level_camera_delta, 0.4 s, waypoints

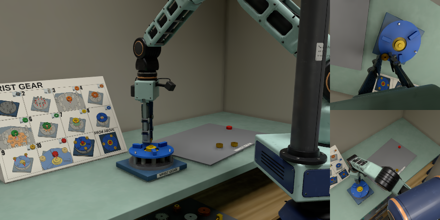R -57 295 1064, 0 100 -1, -18 -1 -98, 25. Base. Camera 386, 0 19 98, 100 0 0

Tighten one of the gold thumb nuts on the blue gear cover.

R500502501500500500511 B500500500
